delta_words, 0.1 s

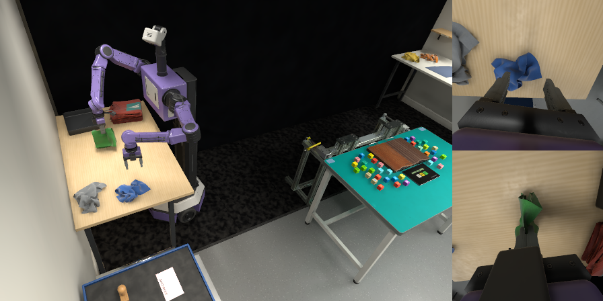R -712 1269 1591, 1 100 0, -45 0 89, 4. L -435 1254 1273, 0 100 0, 94 0 33, 70. Base. Camera 2219, 5 65 76, 100 -8 0

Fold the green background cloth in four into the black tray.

R left 1 up 1 tipaway 0 close 1 L right 0
